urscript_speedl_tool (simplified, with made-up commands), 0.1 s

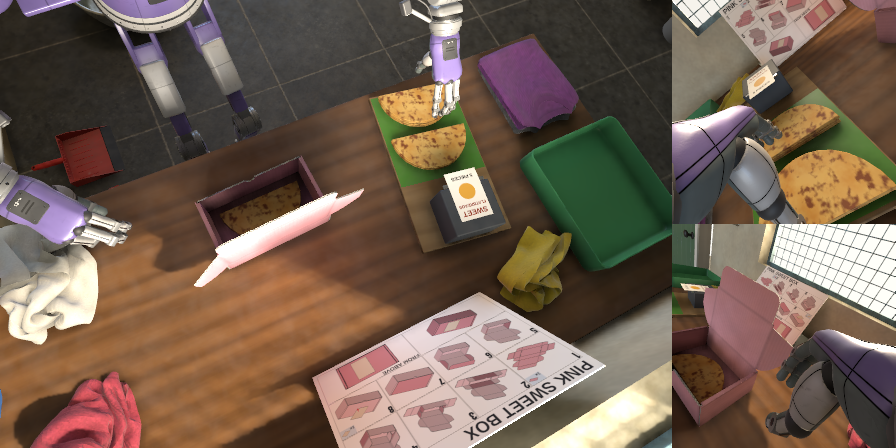R -321 624 174, 29 95 11, 78 -17 -60, 40, tips 15 19 124, 23 74 125, 6 74 125, -10 40 66. L 284 753 548, 0 100 0, -30 0 95, 96, tips 15 15 121, 21 -109 123, 4 -109 123, -12 -110 120. Base. Camera 843, 8 96 27, 100 -8 0

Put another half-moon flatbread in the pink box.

right: speedl(in_tool([0.000, 0.000, 0.000, 0.00, 0.00, 0.00]), a=5)
right: rq_move(147)
right: set_thumb([0.000, 0.000, 0.000])
right: set_index([0.000, 0.000, 0.000])
right: set_middle([0.000, 0.000, 0.000])
right: set_ring([0.000, 0.000, 0.000])
left: speedl(in_tool([0.003, 0.019, 0.120, 0.00, 0.00, 0.04]), a=5)
left: rq_move(0)
left: set_thumb([0.000, 0.000, 0.000])
left: set_index([0.000, 0.000, 0.000])
left: set_middle([0.000, 0.000, 0.000])
left: set_ring([0.000, 0.000, 0.000])
set_base([0.000, 0.000, 0.00])
